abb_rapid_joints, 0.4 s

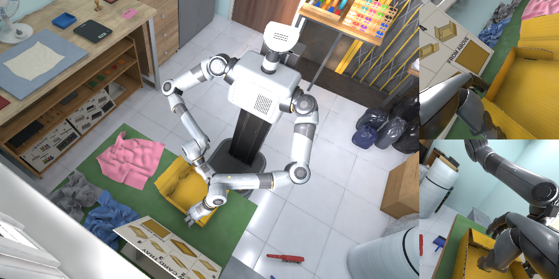R joints 28 49 -56 117 62 -26 -13, 484 31 82, 15 41 -90, 31 84 44, 52, tips 17 12 124, 27 81 125, 6 81 124, -16 81 121. L joints 54 35 -63 85 51 -61 29, 635 42 60, -15 10 -98, -84 51 18, 96, tips 17 11 122, 28 -96 126, 6 -107 124, -18 -107 121. Torso joints 658. Base. Camera 959 192 1274, -49 -23 -84, -53 84 8
T_ROB_R: MoveAbsJ [28.3,49.0,-56.1,117.4,61.8,-25.9,-13.0], vmax, fine, tool0;
T_ROB_R: g_MoveTo 52.0;
T_ROB_R: Set_thumb [17.0,12.4,123.7];
T_ROB_R: Set_index [26.6,80.8,124.6];
T_ROB_R: Set_middle [5.6,80.9,124.3];
T_ROB_R: Set_ring [-15.7,81.5,121.1];
T_ROB_L: MoveAbsJ [54.5,34.7,-63.3,84.6,51.5,-61.1,29.2], vmax, fine, tool0;
T_ROB_L: g_MoveTo 96.0;
T_ROB_L: Set_thumb [17.0,10.9,121.6];
T_ROB_L: Set_index [28.1,-96.0,125.6];
T_ROB_L: Set_middle [5.6,-107.1,124.4];
T_ROB_L: Set_ring [-18.0,-106.8,120.9];
Set_torso [657.8];
Set_base [0.0,0.0,0.0];

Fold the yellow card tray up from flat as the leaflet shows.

T_ROB_R: MoveAbsJ [30.1,45.0,-60.4,110.9,66.4,-21.5,-21.0], vmax, fine, tool0;
T_ROB_R: g_MoveTo 52.4;
T_ROB_R: Set_thumb [17.1,11.9,123.8];
T_ROB_R: Set_index [26.5,81.2,124.7];
T_ROB_R: Set_middle [5.6,80.7,124.4];
T_ROB_R: Set_ring [-15.8,81.9,121.0];
T_ROB_L: MoveAbsJ [54.1,34.8,-63.4,84.5,51.1,-60.4,29.1], vmax, fine, tool0;
T_ROB_L: g_MoveTo 92.0;
T_ROB_L: Set_thumb [17.8,8.3,121.5];
T_ROB_L: Set_index [28.0,-94.1,126.1];
T_ROB_L: Set_middle [5.6,-107.2,124.4];
T_ROB_L: Set_ring [-18.2,-106.9,120.9];
